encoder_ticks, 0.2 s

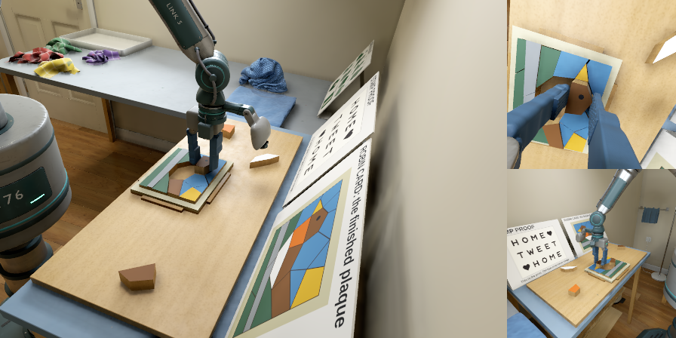R joints -40 42 105 0 32 116, 446 348 63, 1 0 -100, 97 24 1, 36. Torso joints 255. Camera 887 -199 554, -41 71 -58, 83 55 9
1593,2525,3244,2046,2417,3370,36,255

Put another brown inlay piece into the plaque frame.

1593,2531,3244,2046,2411,3370,32,255
